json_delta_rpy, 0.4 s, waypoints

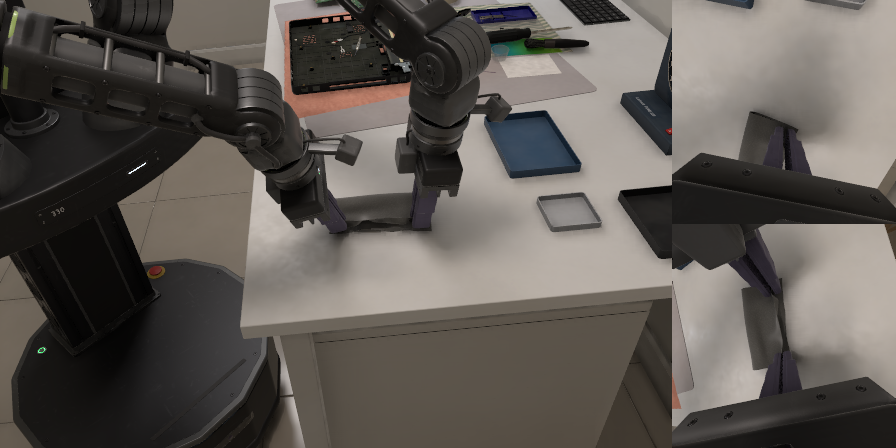R 510 169 772, -3 44 -90, 67 -65 -34, 2. L 596 255 768, -18 6 -98, 71 -68 -17, 6. Camera 965 -272 1303, -55 53 -65, 74 67 -8

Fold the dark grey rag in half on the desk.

{"right": {"position": {"x": -0.1, "y": 0.2, "z": 0.7}, "grip": 0.11}, "left": {"position": {"x": -0.1, "y": 0.1, "z": 0.5}, "rotation": {"roll": 0.1, "pitch": 0.0, "yaw": 0.0}, "grip": 0.11}}
